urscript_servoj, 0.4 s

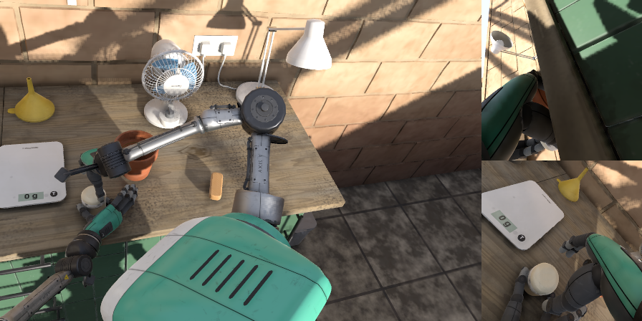R joints -19 131 30 125 78 -66 97, 487 -254 105, 0 1 -100, 86 -52 0, 84, tips 15 -3 124, 24 96 126, 6 96 126, -10 40 66, -22 39 60. L joints 90 8 -111 92 -58 -20 64, 475 -264 21, 79 -58 -20, 58 81 -10, 96, tips 13 7 124, 22 -65 126, 4 -142 112, -16 -136 106, -36 -119 90. Torso joints 226. Camera 19 245 974, 16 -67 -72, -87 -44 22
servoj([-0.3309, 2.2856, 0.5294, 2.1773, 1.3699, -1.1584, 1.6898]) # right
rq_move(33) # right
set_thumb([0.015, -0.003, 0.124]) # right
set_index([0.024, 0.096, 0.126]) # right
set_middle([0.006, 0.096, 0.126]) # right
set_ring([-0.010, 0.040, 0.066]) # right
set_little([-0.022, 0.039, 0.060]) # right
servoj([1.5744, 0.1412, -1.9369, 1.6007, -1.0158, -0.3548, 1.1088]) # left
rq_move(1) # left
set_thumb([0.013, 0.007, 0.124]) # left
set_index([0.022, -0.065, 0.126]) # left
set_middle([0.004, -0.142, 0.112]) # left
set_ring([-0.016, -0.136, 0.106]) # left
set_little([-0.036, -0.119, 0.090]) # left
set_torso([0.226])

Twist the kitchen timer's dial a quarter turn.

servoj([-0.2097, 2.2090, 0.5394, 2.1702, 1.4624, -1.1968, 1.4846]) # right
rq_move(32) # right
set_index([0.024, 0.096, 0.125]) # right
set_little([-0.021, 0.039, 0.059]) # right
servoj([1.5766, 0.1402, -1.9383, 1.6012, -1.0118, -0.3556, 1.1061]) # left
rq_move(42) # left
set_thumb([0.013, -0.003, 0.126]) # left
set_index([0.021, -0.055, 0.123]) # left
set_ring([-0.016, -0.136, 0.107]) # left
